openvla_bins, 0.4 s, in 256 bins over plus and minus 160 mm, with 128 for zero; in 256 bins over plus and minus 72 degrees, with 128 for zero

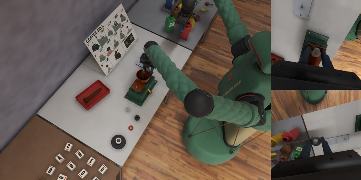R 308 -411 1586, -4 51 86, -51 73 -46, 33. L 82 -128 1526, -4 51 86, 91 38 -18, 36. Camera 1384, 4 -51 -86

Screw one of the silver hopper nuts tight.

128 128 128 128 128 128 1 128 128 128 130 100 81 84
